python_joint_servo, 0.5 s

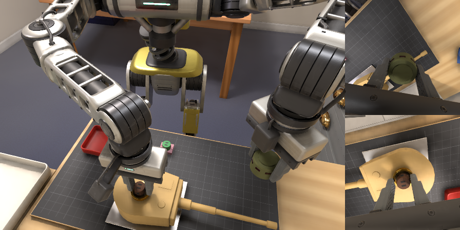R joints 89 -2 -89 49 -91 90 -122, 542 24 101, 0 1 -100, -11 -99 -1, 30. L joints 123 40 -127 82 116 -80 154, 508 264 181, 0 1 -100, 85 53 0, 48. Torso joints 409. Base. Camera 765 119 555, -69 -8 -72, -11 99 0
right.servo_j([1.557, -0.040, -1.552, 0.862, -1.594, 1.569, -2.126])
right.gripper.move(0.030)
left.servo_j([2.140, 0.691, -2.215, 1.439, 2.030, -1.400, 2.693])
left.gripper.move(0.048)
torso.move(0.409)
base.move(0.000, 0.000, 0.000)

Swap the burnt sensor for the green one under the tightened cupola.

right.servo_j([1.564, -0.038, -1.549, 0.870, -1.591, 1.576, -2.120])
right.gripper.move(0.000)
left.servo_j([2.141, 0.693, -2.215, 1.442, 2.030, -1.400, 2.694])
left.gripper.move(0.039)
